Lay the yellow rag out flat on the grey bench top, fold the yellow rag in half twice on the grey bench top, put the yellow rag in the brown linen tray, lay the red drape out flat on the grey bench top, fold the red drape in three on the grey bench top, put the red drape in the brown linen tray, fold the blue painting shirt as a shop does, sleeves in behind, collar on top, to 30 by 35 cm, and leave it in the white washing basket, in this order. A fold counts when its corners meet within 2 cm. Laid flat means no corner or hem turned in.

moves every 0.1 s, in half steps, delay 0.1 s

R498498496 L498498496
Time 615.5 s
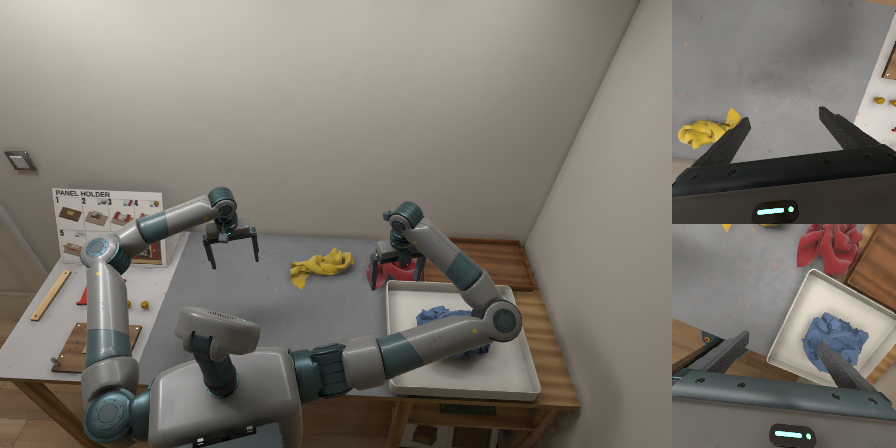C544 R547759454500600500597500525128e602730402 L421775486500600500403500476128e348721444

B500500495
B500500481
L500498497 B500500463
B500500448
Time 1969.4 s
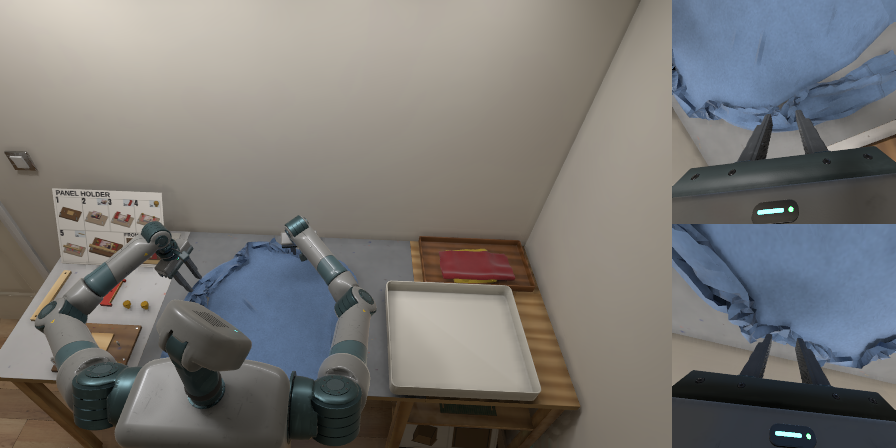C544 R471816536499590543400503492044e518768437 L380805487521597506462514409044e312760420

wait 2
R504498498e490502499 L503498500
L506498500
R503498497
hold
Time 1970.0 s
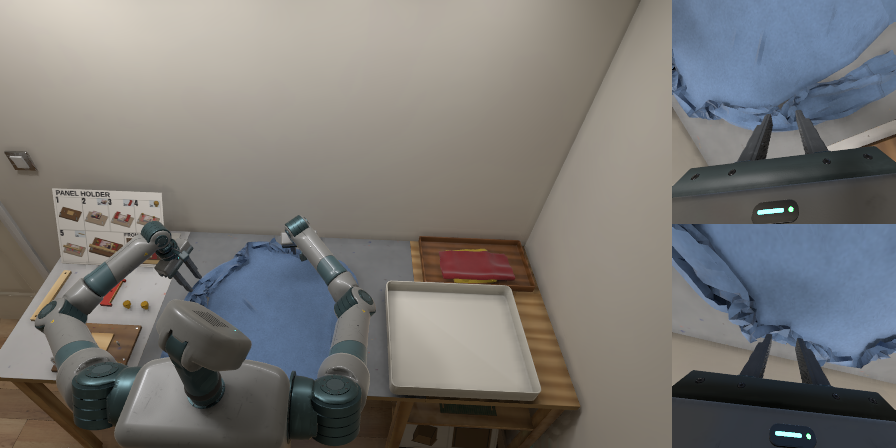C544 R471816536499591543400503492044e518768437 L380805487521597506462514409044e313760420

L501498499
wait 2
R504502501499502501496
R505508507496502502500
R505516513494504503500
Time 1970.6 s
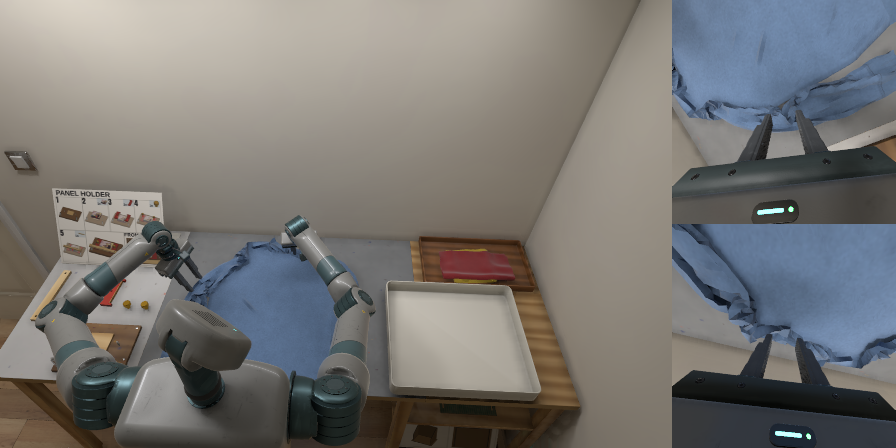C544 R471817536499591542400503493040e517768437 L380805487521597506462514409044e313760420

R506522517493506502500
R506528517493508502500
R505532515494508503500
R501536511496508502500
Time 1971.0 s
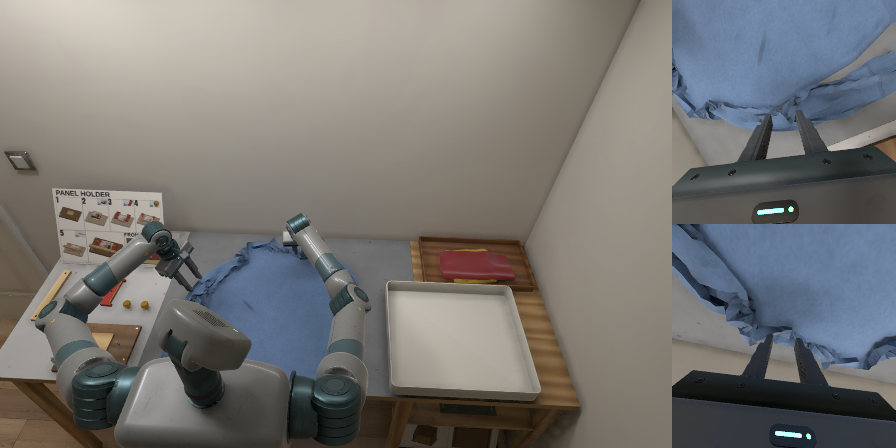C544 R472821539500592538400501496040e512766438 L380805487521598506462514409044e313760420

R502536507499508501500e476488508
R502536504500508500500
R504534501
R503528500500506500500
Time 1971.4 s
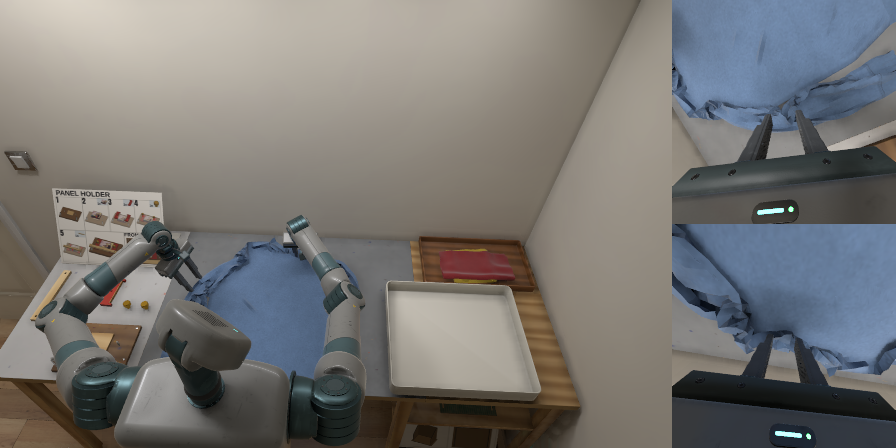C544 R472827541501593537400501500040e509765439 L380805487521598506462514409044e313760420

R501522499
hold
hold
hold
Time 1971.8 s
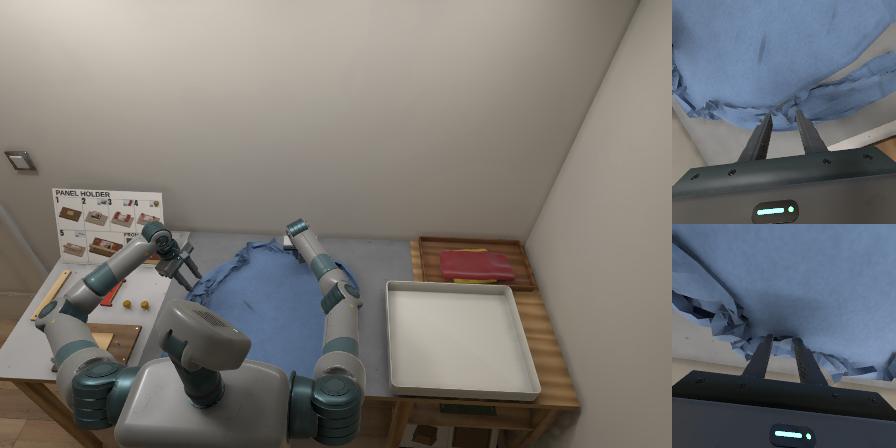C544 R472831541502593537400501502040e508765439 L380805487521597506462514409044e313760420

hold
R503498497501500499490
R503498497501500499490
R503498497500500500490
R503496497500500500490
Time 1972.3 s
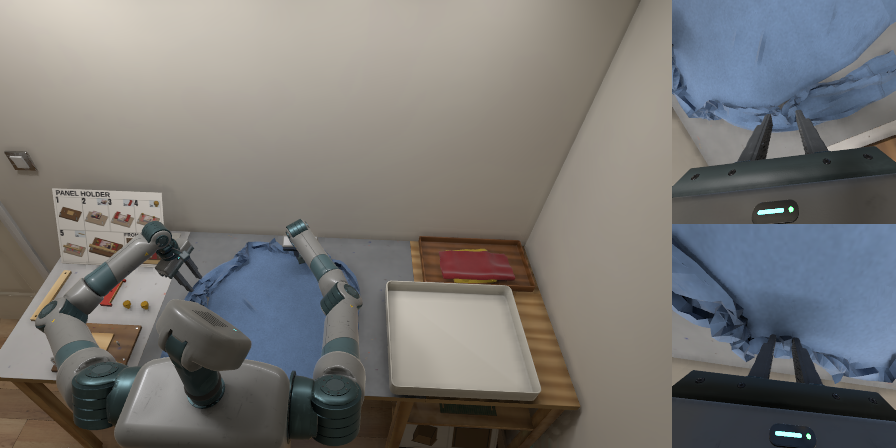C544 R472831541502593537400501502020e508765439 L380805487521597506462514409044e313760420

R501496496500500500490
R501496496500500500490
R501498496500500500495
R501498499501500501495
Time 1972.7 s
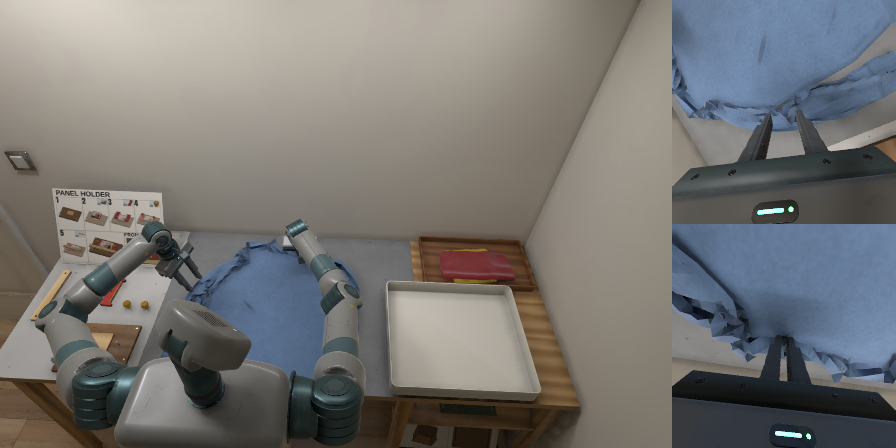C544 R472831541502593537400501503003e508765439 L380805487521597506462514409044e313760420

hold
hold
R503496497500500500500
hold
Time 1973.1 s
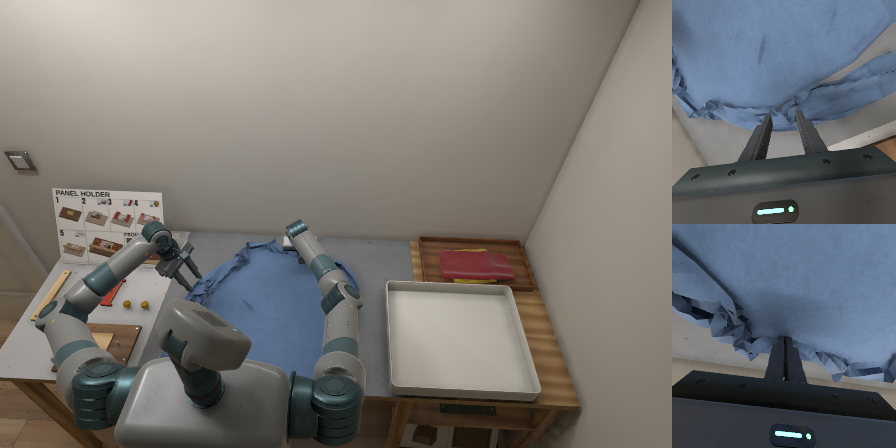C544 R472831541502593537400501503003e508765439 L380805487521597506462514409044e313760420

hold
R501498496
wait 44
R500490497500498500500
R499482499503496500500
R497472500504492498500
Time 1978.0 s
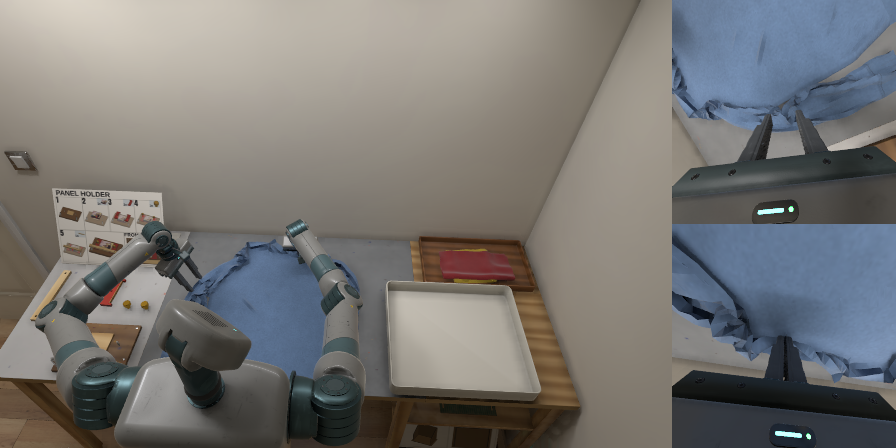C544 R472830541502593537400501502003e508765439 L380805487521597506462514409044e313760420

R499466501504490498500
R500460508507486498500
R502458515510486498500
R504464522511486497500
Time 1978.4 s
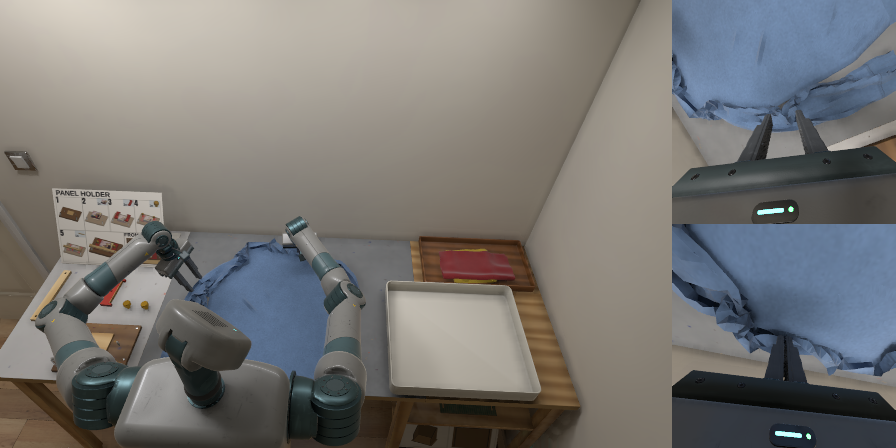C544 R471825542501592540400502496003e510764439 L380805487521597506462514409044e313760420

R503470530513486498500
R506478535513486498500
R506484538513486498500
R506494541514488499500
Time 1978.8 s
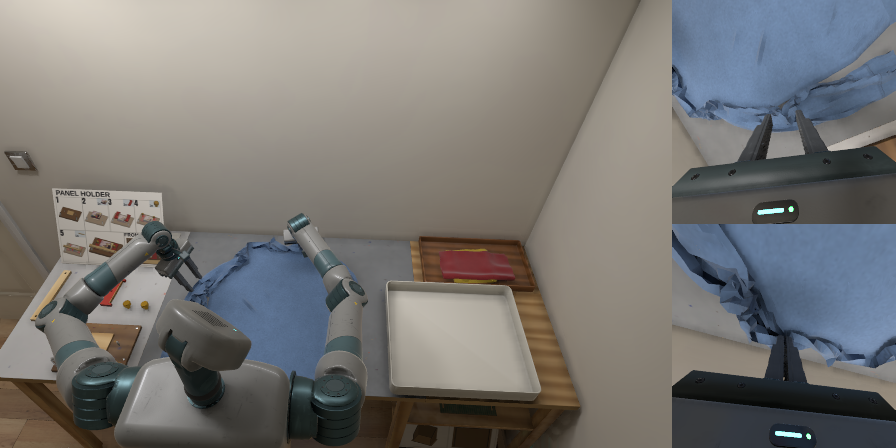C544 R472821548499589546401504488003e512763440 L380805487521597506462514409044e313760420

R506502538514488499500
R506510535514490502500
R504514534514490502500
R504522531513492504500
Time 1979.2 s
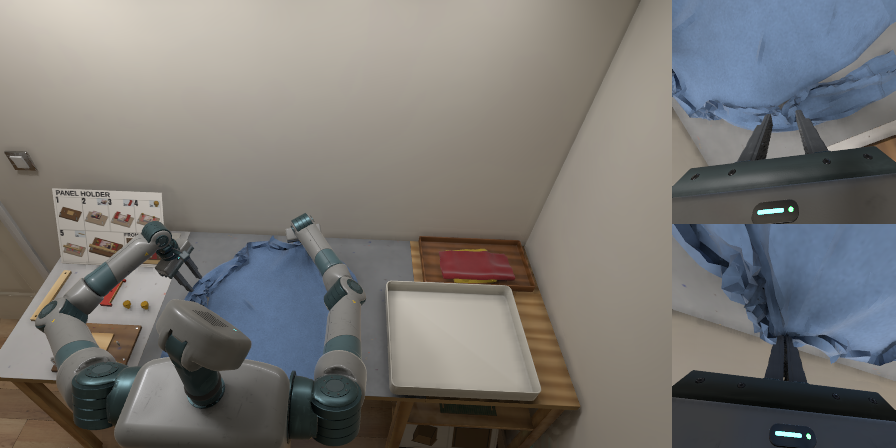C544 R473822555495585553402505482003e510761441 L380805487521597506462514409044e313760420

R504526528511492502500
R505528524511492502500
R505528518511492502500
R505524513
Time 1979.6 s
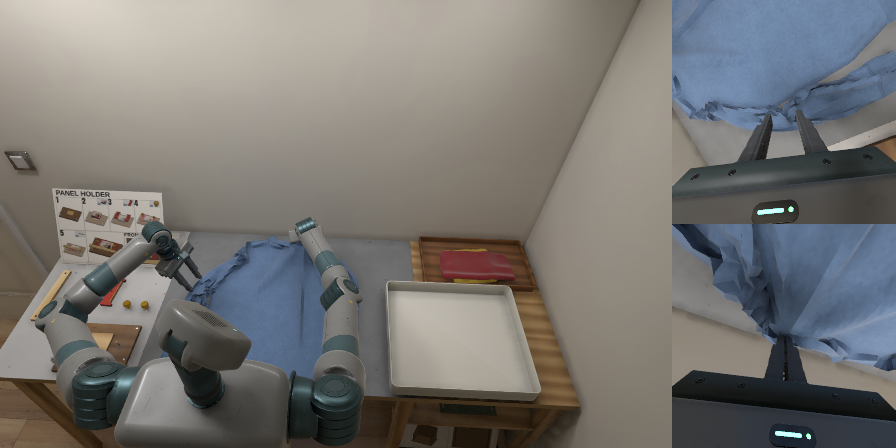C544 R473827560491581557403505478003e507762441 L380805487521597506462514409044e313760420

R505518507507496501500
R503508503
hold
hold
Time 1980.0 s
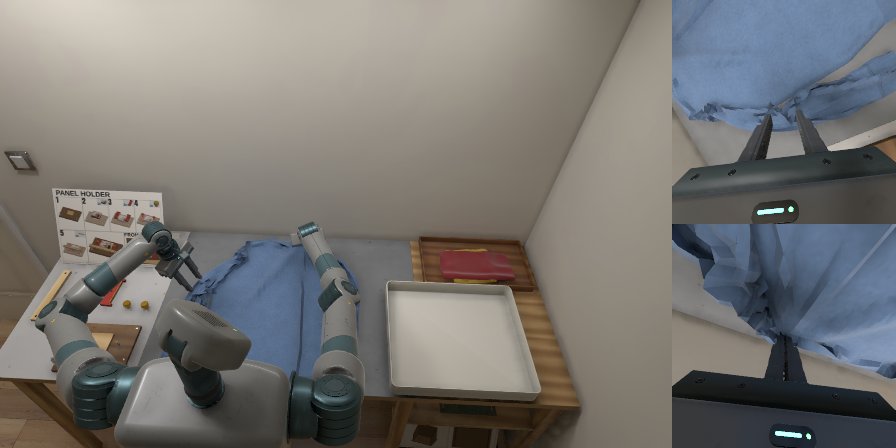C544 R473830561490580559403506476003e506763440 L380805487521597506462514409044e313760420

hold
hold
R503496497500500500521
hold
hold
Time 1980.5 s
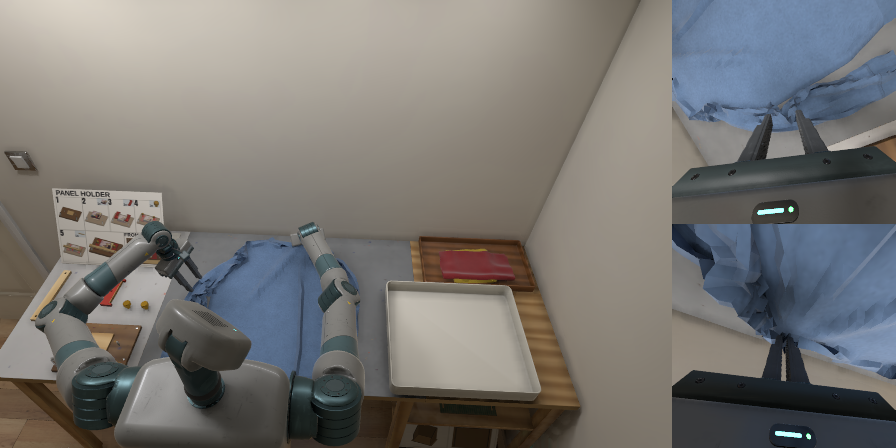C544 R473830561490580559403506476024e506762440 L380805487521597506462514409044e313760420

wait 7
R501496493
hold
hold
hold
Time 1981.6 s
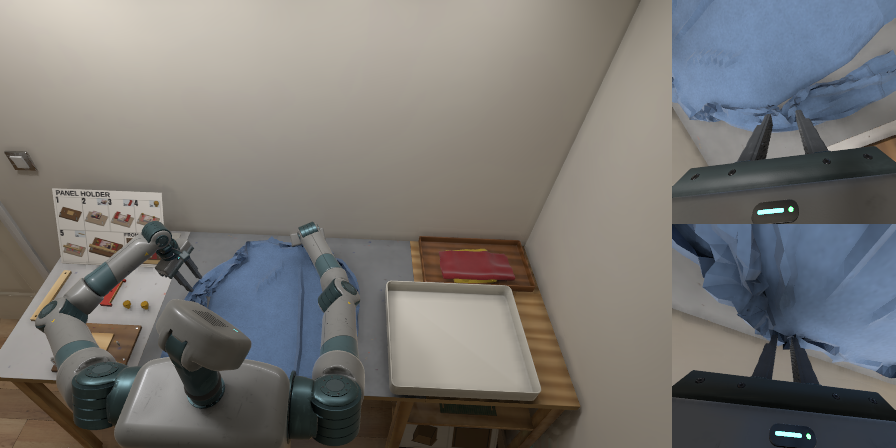C544 R473830561490580559403506476024e506763440 L380805487521597506462514409044e313760420

hold
R502484491500500500520
R505466486
R514442472497496497500
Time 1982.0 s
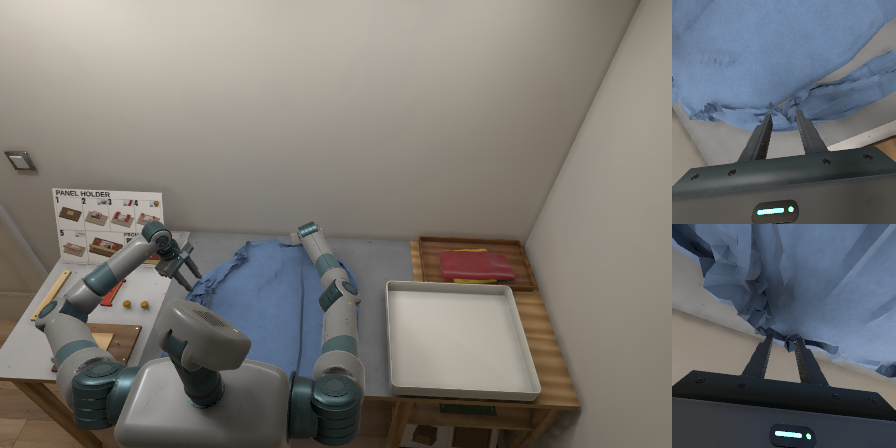C544 R473828561490580559403506476044e508763440 L380805487521597506462514409044e313760420

R525424458496490496500
R536424452492480490500
R543434450491472486500
R544446451489464482500
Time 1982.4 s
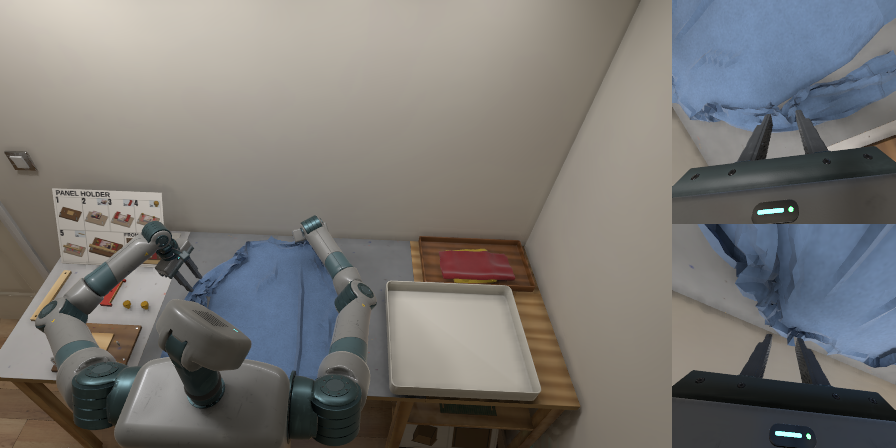C544 R478817554489582556406510468044e521763438 L380805487521597506462514409044e313760420

R547456451489462482500
R550464451489460482500
R553470448489460482500
R553474445491460483500
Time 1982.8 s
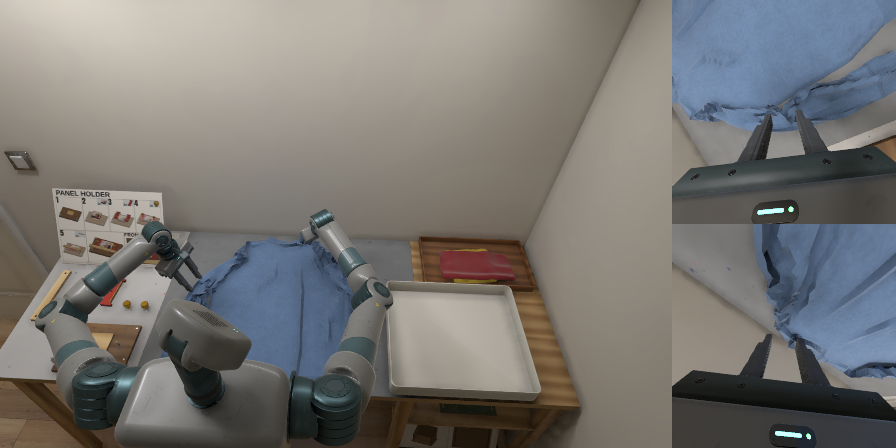C544 R486810547487586549416517448044e532759437 L380805487521597506462514409044e313760420

R551478441489460485500
R551480438489458485500
R551482435489458485500
R553484432490458488500
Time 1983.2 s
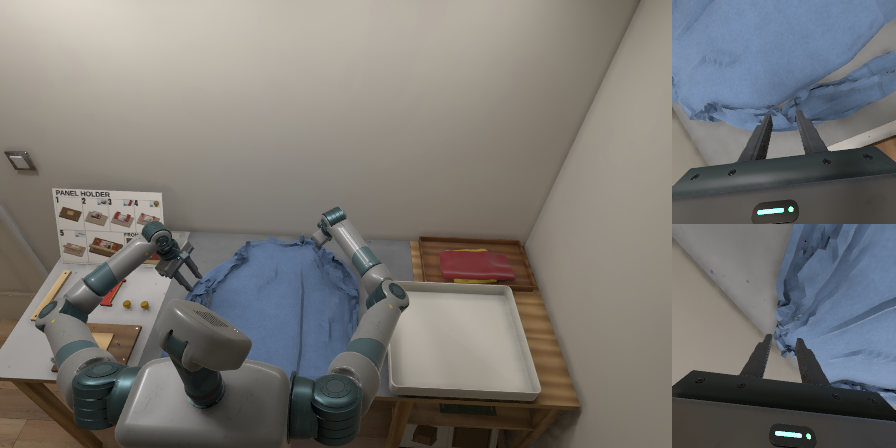C544 R493808539485589542430520432044e541757435 L380805487521597506462514409044e313760420

R553484429490458488500e556492478
R556484427490458488500
R554484425491458489500
R552486425491458489500
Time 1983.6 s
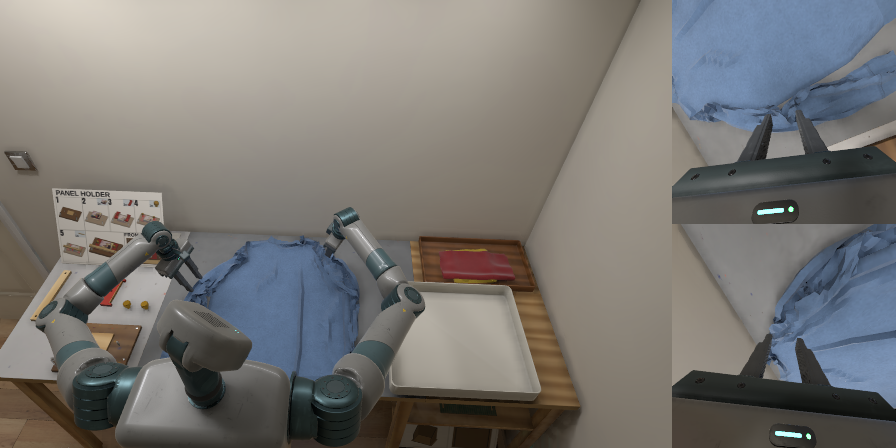C544 R502805526482593533452521415044e554755429 L381805487521597506462514409044e313761420

R550488424492456490500
R544492421492456490500
R542494422492456490500
R539496419494458492500
